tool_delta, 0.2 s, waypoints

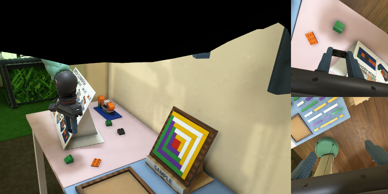R 95 55 248, 0 100 0, 35 0 -93, 110. L -276 539 912, 6 100 -2, -78 6 62, 31. Base. Camera 672, 2 38 93, 100 -6 0

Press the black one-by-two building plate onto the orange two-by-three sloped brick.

R499500500 L472475454500502485470
